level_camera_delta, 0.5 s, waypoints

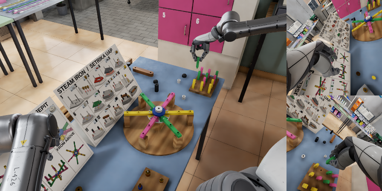R 269 611 988, 0 100 0, -87 -1 49, 5, tips 17 39 134, 27 60 135, 7 61 135, -11 46 60. L -288 560 405, 0 100 0, 7 0 -100, 32, tips 15 -27 134, 25 -75 135, 7 -75 135, -11 -44 71. Base. Camera 804, -1 66 76, 100 2 0

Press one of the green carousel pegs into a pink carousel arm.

R439485418500499499495t503532485i495482492m498485492r500499501 L499500500500499500499t500501500i500501500m500500500r500500500 B500500500
